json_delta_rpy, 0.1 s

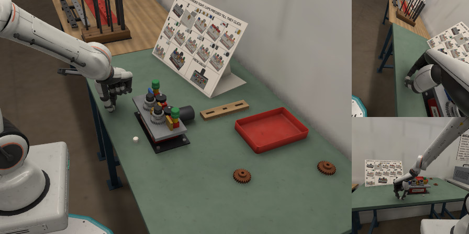R 346 308 25, 0 0 -100, 36 93 0, 2, tips 22 50 176, 22 84 177, 9 64 89, -14 61 79, -31 59 72. Base. Camera 358 -676 755, 17 75 -64, 98 -22 0

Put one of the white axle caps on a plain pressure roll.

{"arm": {"position": {"x": -0.9, "y": -0.3, "z": 2.7}, "grip": 0.00}}
